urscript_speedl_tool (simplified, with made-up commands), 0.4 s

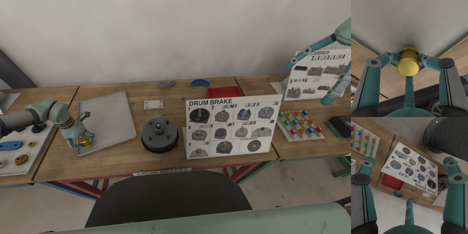R 374 223 297, 0 100 0, -100 0 -9, 142, tips 0 -82 147, 71 41 147, -71 41 147. L -460 640 344, 0 100 -1, 100 0 9, 37, tips 0 26 146, 25 -15 146, -21 -13 146. Base. Head -5 52. Camera 681, 0 79 61, 100 0 0

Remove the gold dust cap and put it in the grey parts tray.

right: speedl(in_tool([0.000, 0.000, 0.000, 0.00, 0.00, 0.00]), a=5)
right: rq_move(0)
right: set_thumb([0.000, 0.000, 0.000])
right: set_index([0.000, 0.000, 0.000])
right: set_middle([0.000, 0.000, 0.000])
left: speedl(in_tool([0.002, 0.000, 0.013, 0.00, 0.01, 0.00]), a=5)
left: rq_move(215)
left: set_thumb([0.000, 0.000, 0.000])
left: set_index([0.000, 0.000, 0.000])
left: set_middle([0.000, 0.000, 0.000])
set_base([0.000, 0.000, 0.000])
set_head([0.00, 0.00])
